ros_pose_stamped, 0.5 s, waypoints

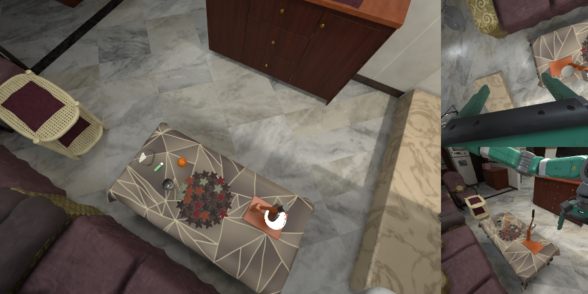R 148 -595 732, -8 -7 -99, 10 99 -8, 110. Base. Camera 249 28 1283, 31 18 -93, 50 -87 0
pose: {position: {x: 0.1475, y: -0.5947, z: 0.7321}, orientation: {x: -0.051, y: -0.997, z: 0.036, w: 0.038}}
gripper: {position: 0.1100}
base: {forward: 0.0000, left: 0.0000, turn_left: 0.000}

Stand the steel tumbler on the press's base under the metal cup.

pose: {position: {x: 0.1101, y: -0.5784, z: 0.6899}, orientation: {x: -0.051, y: -0.988, z: 0.124, w: 0.078}}
